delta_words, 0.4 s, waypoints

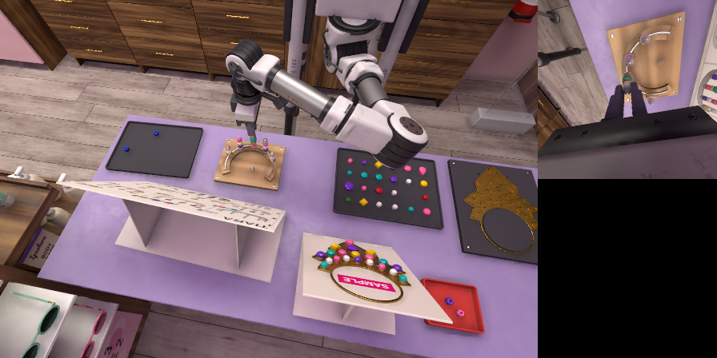R -56 607 507, 0 100 0, -15 0 -99, 13. Base. Camera 714, -1 87 49, 100 1 0

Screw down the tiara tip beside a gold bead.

R down 1 open 15
